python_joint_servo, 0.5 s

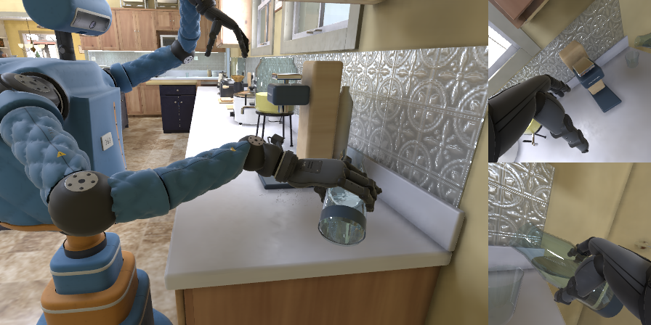R joints 61 52 -57 93 6 -59 97, 703 -394 1045, 65 3 -76, 62 -61 49, 72, tips 17 4 125, 28 99 126, 6 86 125, -16 89 121. L joints 115 21 -58 92 73 -115 63, 493 94 1330, 0 0 -100, -100 0 0, 96, tips 17 13 122, 29 -106 123, 6 -107 125, -18 -107 121. Torso joints 376. Camera 416 -889 1309, 13 93 -34, 99 -14 1
right.servo_j([1.073, 0.914, -0.997, 1.624, 0.104, -1.035, 1.692])
right.gripper.move(0.072)
right.move_thumb(0.017, 0.004, 0.125)
right.move_index(0.028, 0.099, 0.126)
right.move_middle(0.006, 0.086, 0.125)
right.move_ring(-0.016, 0.089, 0.121)
left.servo_j([2.001, 0.363, -1.013, 1.605, 1.281, -2.013, 1.099])
left.gripper.move(0.096)
left.move_thumb(0.017, 0.013, 0.122)
left.move_index(0.029, -0.106, 0.123)
left.move_middle(0.006, -0.107, 0.125)
left.move_ring(-0.018, -0.107, 0.121)
torso.move(0.376)

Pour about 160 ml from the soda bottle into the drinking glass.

right.servo_j([1.112, 0.904, -1.037, 1.623, 0.113, -1.089, 1.563])
right.gripper.move(0.053)
right.move_thumb(0.019, 0.047, 0.118)
right.move_index(0.026, 0.073, 0.128)
right.move_middle(0.006, 0.069, 0.121)
right.move_ring(-0.016, 0.083, 0.121)
left.servo_j([2.001, 0.364, -1.013, 1.607, 1.281, -2.014, 1.099])
